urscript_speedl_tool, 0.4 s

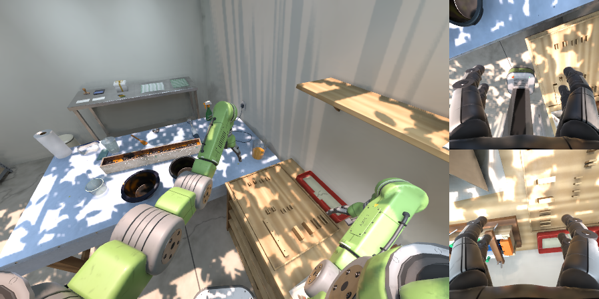R 470 618 209, 0 100 -1, -28 1 96, 125, tips 18 -70 147, 18 71 147, -18 71 147, -18 -71 147. L 2 545 519, 0 100 0, 100 0 6, 126, tips 18 74 147, 18 -74 147, -18 -74 147, -18 74 147. Base. Camera 849, 0 68 73, 100 0 0

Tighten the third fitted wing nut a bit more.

halt
